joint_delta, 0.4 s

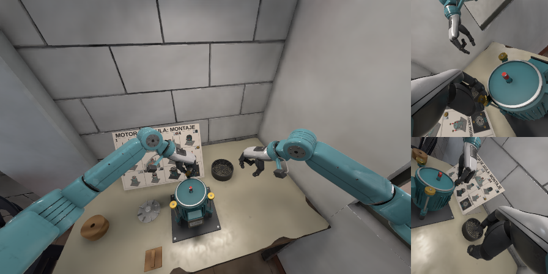R joints 46 50 -44 115 60 -68 8, 468 -189 987, 0 1 -100, 75 66 0, 23, tips 15 20 124, 15 73 126, 6 43 74. L joints 54 25 -51 90 71 -74 -32, 486 58 956, 0 0 -100, -19 98 0, 0, tips 5 -39 123, 26 -58 125, 6 -45 70. Torso joints 365. Base. Camera 134 -3 1432, 77 -3 -63, -4 -100 0

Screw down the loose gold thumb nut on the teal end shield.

R500500500501500500500499t500500500i500500500m500500500 L500500500500500500499505t494506501i505495501m500500500 B500500500
